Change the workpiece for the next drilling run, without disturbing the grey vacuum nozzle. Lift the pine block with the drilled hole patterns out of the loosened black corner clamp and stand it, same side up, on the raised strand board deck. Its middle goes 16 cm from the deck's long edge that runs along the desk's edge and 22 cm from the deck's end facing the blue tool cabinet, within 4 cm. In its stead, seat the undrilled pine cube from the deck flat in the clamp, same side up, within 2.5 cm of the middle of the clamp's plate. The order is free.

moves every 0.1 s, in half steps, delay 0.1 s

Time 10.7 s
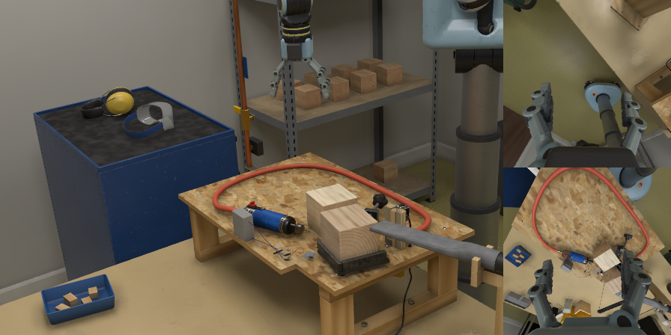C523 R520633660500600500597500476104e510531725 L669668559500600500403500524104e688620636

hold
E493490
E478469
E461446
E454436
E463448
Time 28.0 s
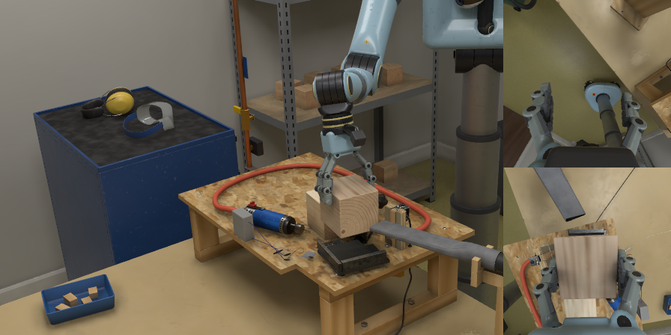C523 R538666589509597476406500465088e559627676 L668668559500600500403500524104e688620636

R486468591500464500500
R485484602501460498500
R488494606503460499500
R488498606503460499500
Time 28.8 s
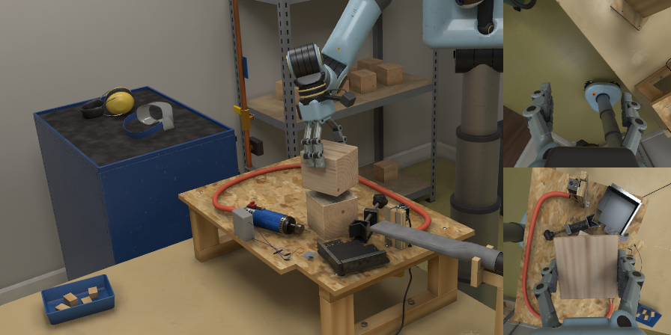C523 R533660627520597484437500422088e540636706 L668668559500600500403500524104e688620636

R485500602502460501500
R486500600502460501500
R484504599503460499500
R482510600501460498500
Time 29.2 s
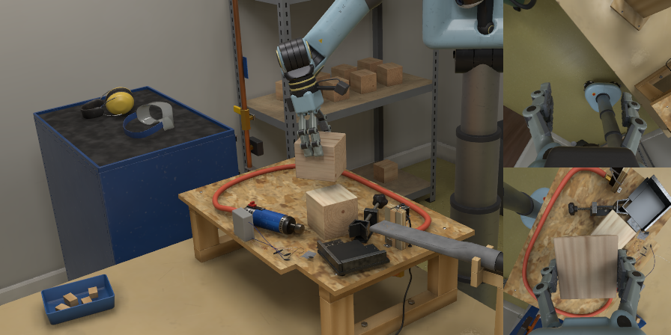C523 R529661649523597490464499407088e524627731 L669668559500600500403500524104e688620636

R483520603501458498500
R484532601503460499500
R489546595503464499500
R490560580500470500500
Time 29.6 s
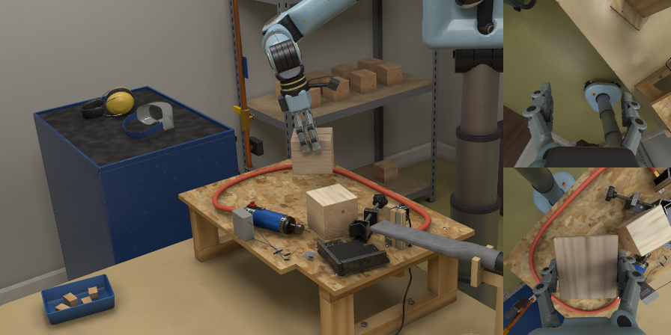C523 R526666666526597497488500401088e515614746 L668668559500600500403500524104e688620636

R492572561500476500500
R492574539502486501500
R494566517502494501500
R497550505
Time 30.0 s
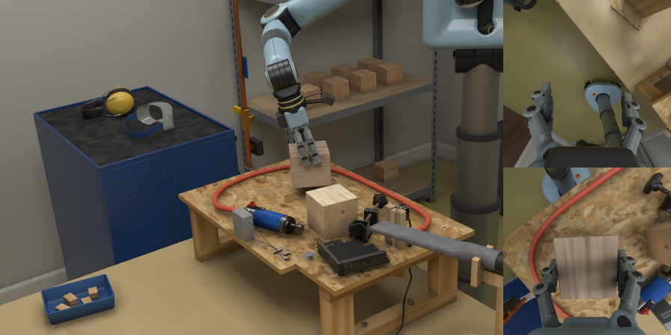C523 R525681677526597501502500400088e514609755 L668668559500600500403500524104e688620636

R501532503
R503516504
R501504503
hold
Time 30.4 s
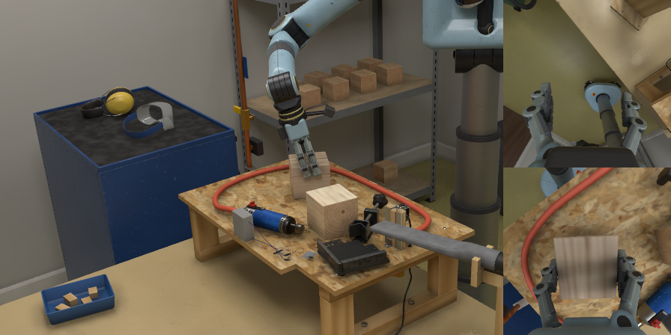C523 R525687678526597501502500400088e520617755 L668668559500600500403500524104e688620636

hold
R499500502
R499502502
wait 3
R500498500
hold
hold
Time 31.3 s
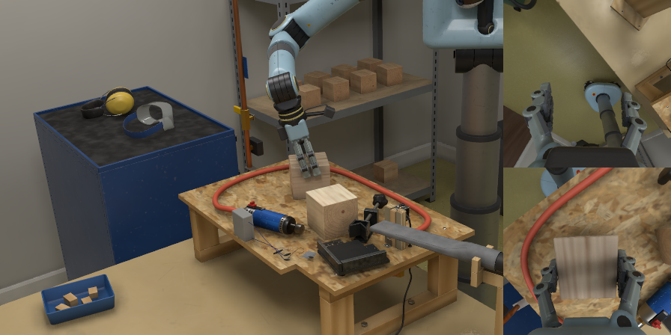C523 R525688678525597501502500400088e520617755 L668668559500600500403500524104e688620636

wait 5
R502500501500500500514
hold
hold
hold
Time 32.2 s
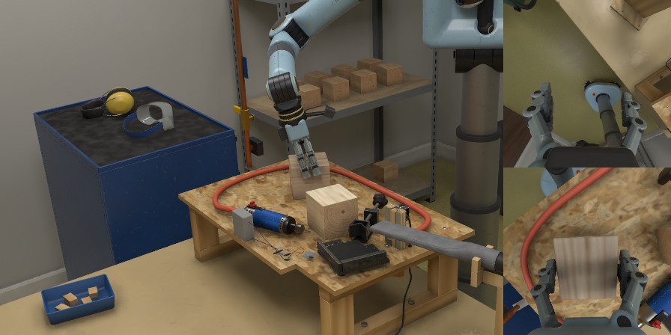C523 R525688678525597501502500400102e520617755 L668668559500600500403500524104e688620636

R499496502
R499488502
R500474500
R503450490500506500500
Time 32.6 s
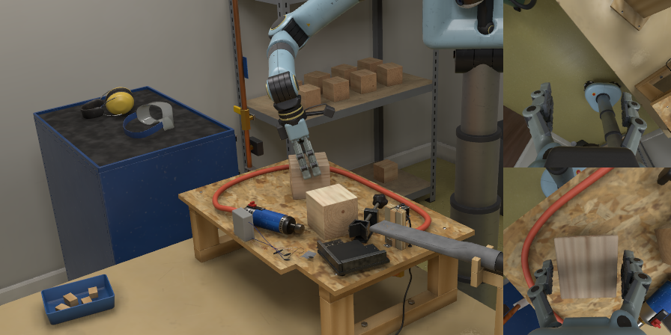C523 R525687678525597501502500400104e519616755 L668668559500600500403500524104e688620636

R506434478500514500500
R506442461500526500500
R509462446500534500500
R509482436499540497500
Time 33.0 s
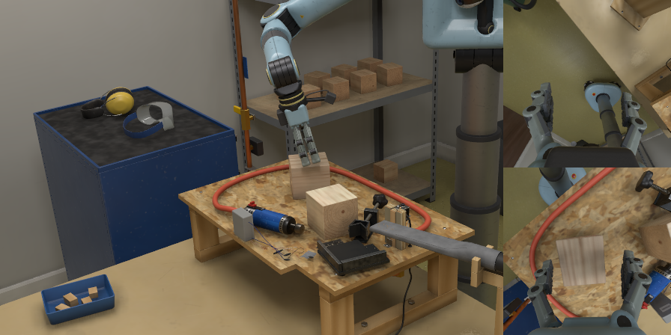C523 R525676674525597499493500400104e514609753 L669668559500600500403500524104e688620636

R509494433498542499500
R509502433500542500500
R512502435500542500500
R513500437500542500500
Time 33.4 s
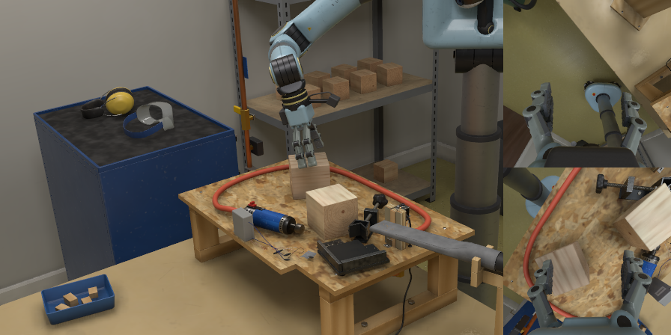C523 R527674661524597491465500406104e521622745 L668668559500600500403500524104e688620636

R512500439499542502500
R511500436499542502500
R511500436499540502500
R511502436499540502500
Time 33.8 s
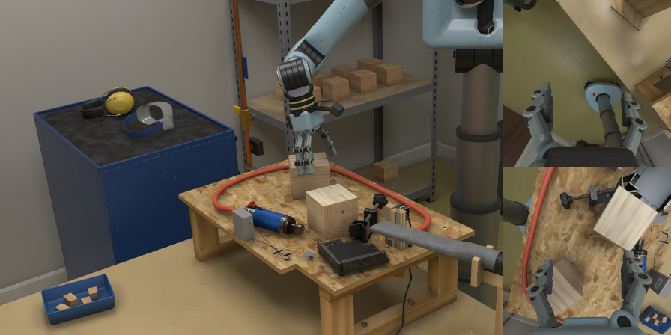C523 R529674648521597485439501421104e529632734 L668668559500600500403500524104e688620636

R511504436499542502500
R510504434499542502500
R509502436497540501500
R510502444497536501500
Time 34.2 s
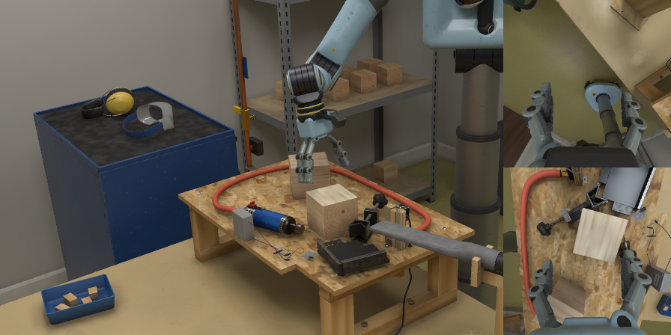C523 R531675635515597480419501441104e539639722 L668668559500600500403500524104e688620636

R509502455499530502500
R506502470499522502500
R504500482499514502500
R501498494
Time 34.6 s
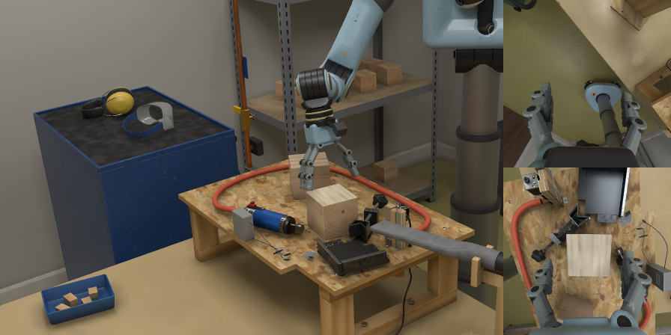C523 R533675625510597477408500460104e546641713 L669668559500600500403500524104e688620636

R501498498500502500500
hold
hold
R500500500
R501512498
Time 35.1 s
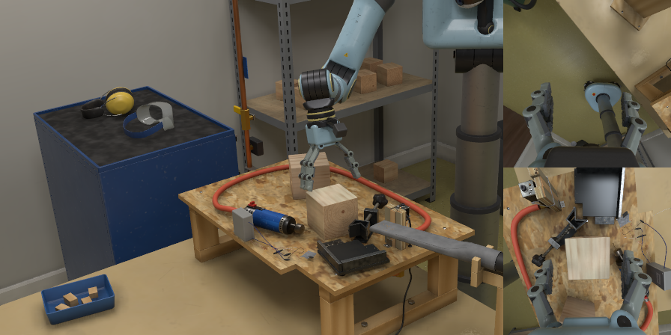C523 R533675624509597476407500463104e547642711 L668668559500600500403500524104e688620636

R501528494
R501548494
R500556496
R500546500
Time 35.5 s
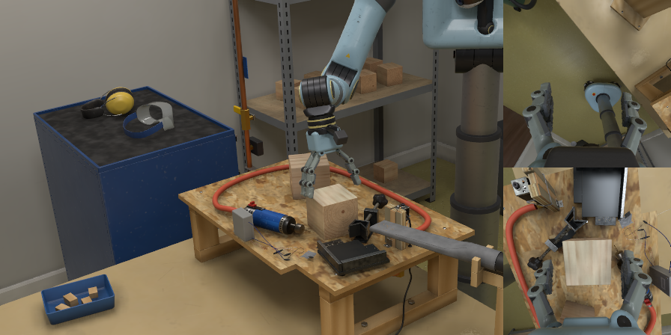C523 R533681623510597477407500463104e549643711 L669668559500600500403500524104e688620636

R501528503
R499512502
hold
hold
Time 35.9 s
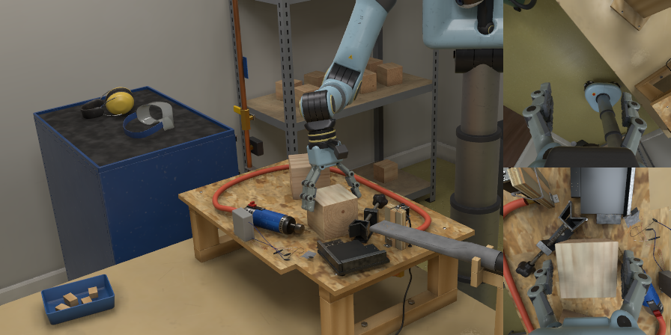C523 R533688623510597476407500463104e551644712 L669668559500600500403500524104e688620636

R502498501500500500464
hold
hold
hold
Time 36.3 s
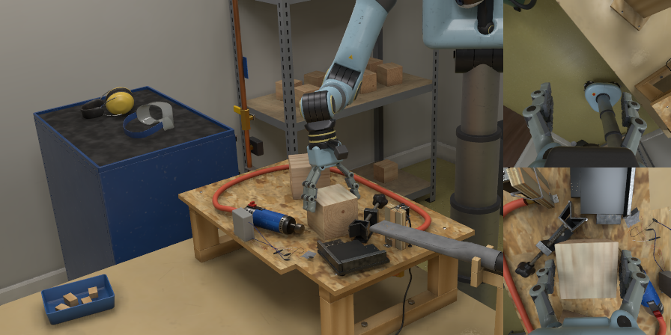C523 R534688623510597476407500463094e551644712 L668668559500600500403500524104e688620636

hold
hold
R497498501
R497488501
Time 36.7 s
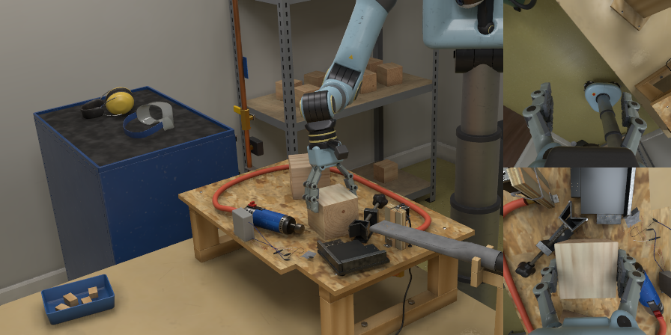C523 R534688623509597476407500463088e551644712 L669668559500600500403500524104e688620636

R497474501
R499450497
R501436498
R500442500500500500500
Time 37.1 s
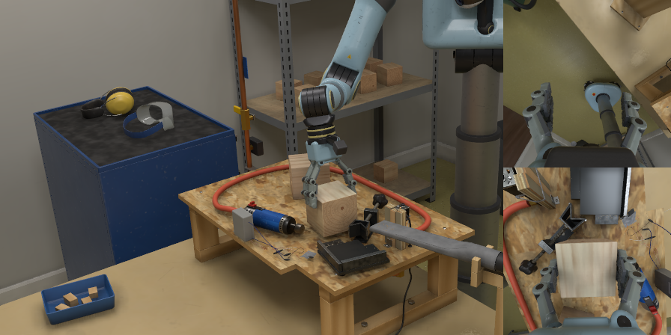C523 R533683622509597476407500463091e549643711 L668668559500600500403500524104e688620636

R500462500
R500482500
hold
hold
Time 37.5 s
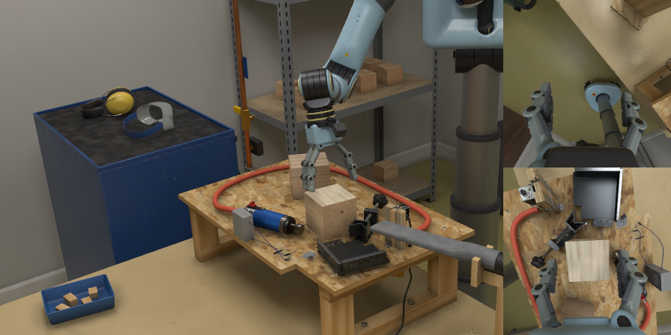C523 R533675622509597476407500463094e547641710 L668668559500600500403500524104e688620636

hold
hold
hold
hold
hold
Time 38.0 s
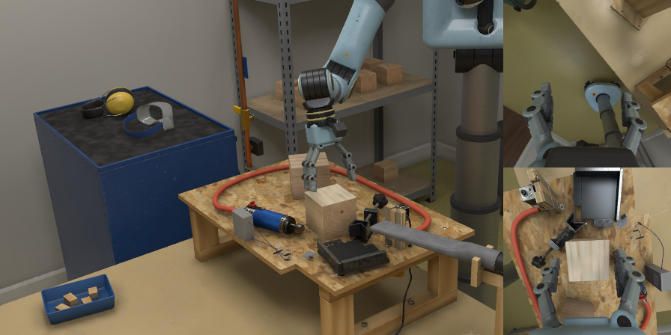C523 R533675622509597476407500463083e547641710 L668668559500600500403500524104e688620636

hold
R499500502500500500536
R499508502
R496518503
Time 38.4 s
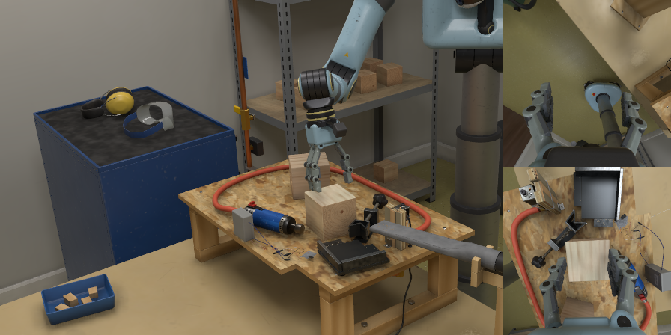C523 R533675622509597476407500463074e547641710 L669668559500600500403500524104e688620636

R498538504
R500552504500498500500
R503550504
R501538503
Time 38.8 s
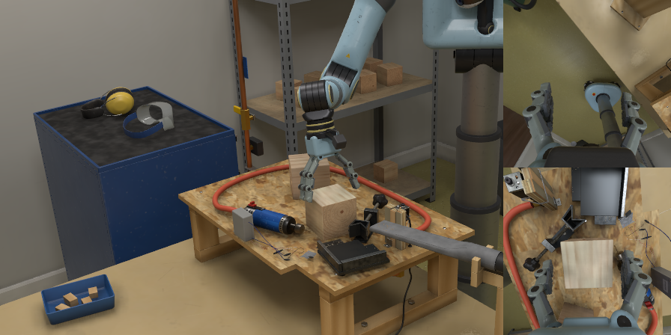C523 R533683623510597477407500462104e548642711 L668668559500600500403500524104e688620636

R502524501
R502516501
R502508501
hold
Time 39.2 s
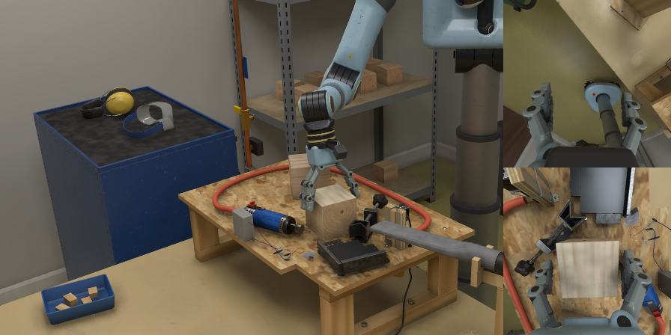C523 R533688623510597477407500462104e550643712 L669668559500600500403500524104e688620636

hold
R500498500500500500464
hold
hold
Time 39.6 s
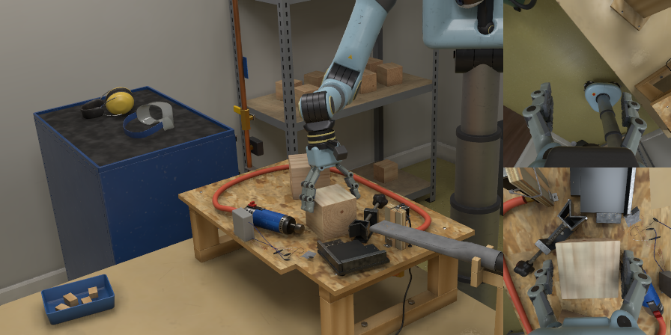C523 R533688623510597477407500462096e550644712 L668668559500600500403500524104e688620636

hold
hold
hold
R500498500
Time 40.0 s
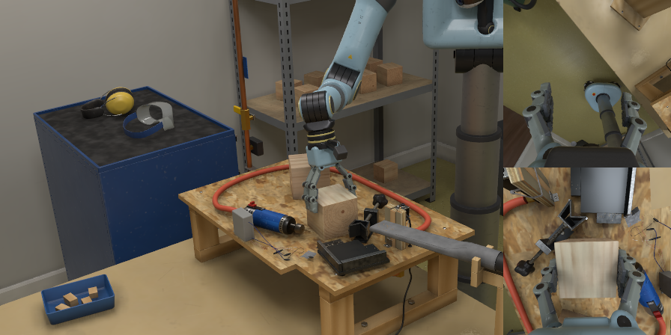C523 R533688623510597477407501462089e550643712 L669668559500600500403500524104e688620636

R500490500
R498476499
R498452499
R500434500
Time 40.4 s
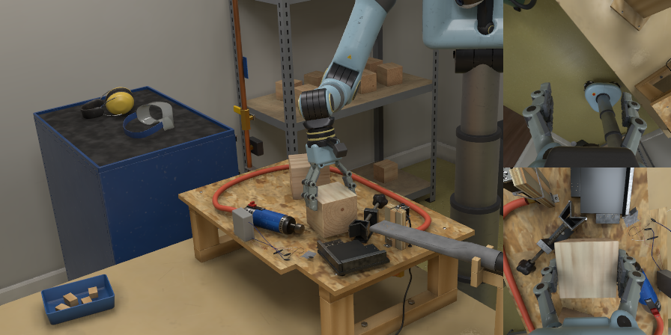C523 R533686623510597477407500462089e550643712 L668668559500600500403500524104e688620636

R500440500
R499458502
R499478502500500500500
hold
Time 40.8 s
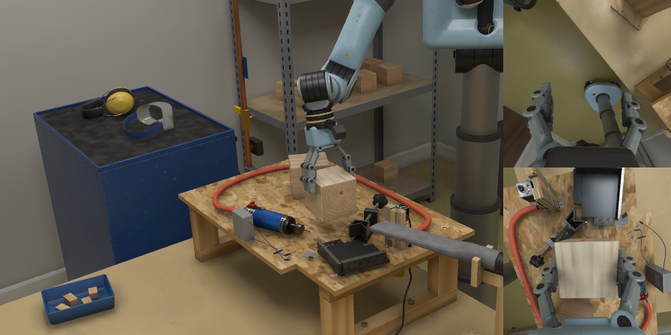C523 R533676623510597477407500462089e547641711 L668668559500600500403500524104e688620636

hold
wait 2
R501484498
R502470492
R508456466
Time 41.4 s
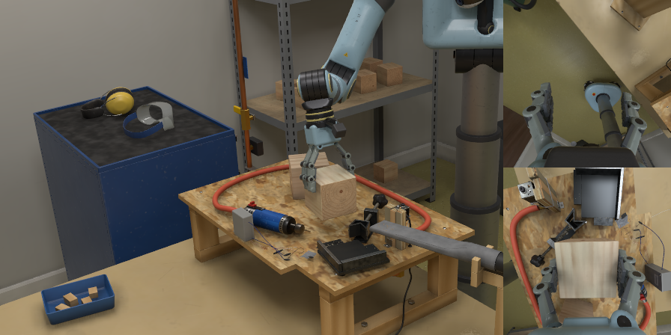C523 R533674622510597476407500462089e546641709 L668668559500600500403500524104e688620636

R514456440500502500500
R517466417500504500500
R519484407500504500500
R520496401499504502500
